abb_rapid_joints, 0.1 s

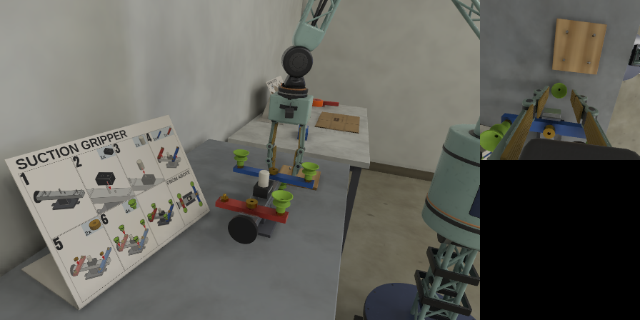R joints 73 43 118 1 18 106, 222 -641 88, 0 0 -100, 1 100 0, 62. Torso joints 240. Base. Camera 1178 -485 500, -88 -28 -38, -33 94 6
MoveAbsJ [73.4,43.5,118.3,0.7,18.4,106.3], vmax, fine, tool0;
g_MoveTo 62.1;
Set_torso [239.9];
Set_base [0.0,0.0,0.0];

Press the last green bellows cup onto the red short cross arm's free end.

MoveAbsJ [73.4,43.7,118.4,0.5,17.9,106.4], vmax, fine, tool0;
Set_base [0.0,0.1,0.0];
